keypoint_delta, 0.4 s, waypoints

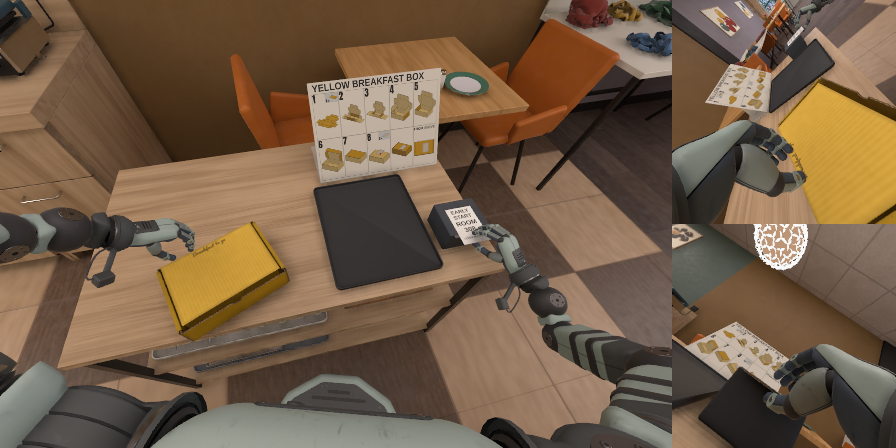R 365 608 378, -51 47 72, -11 -87 49, 20, tips 13 23 104, 18 55 106, 3 56 105, -10 56 102. L -345 536 299, 3 100 3, -77 4 -64, 26, tips 13 -20 105, 18 -59 105, 4 -59 105, -11 -59 102. Base. Head 4 55. Camera 1429, 0 82 57, 100 0 0

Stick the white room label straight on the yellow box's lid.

R500500500498487508502513493t500507500i500490500m500492500r500491500 L500500500504500503497500497t500500500i500500500m500500500r500500500 E500500
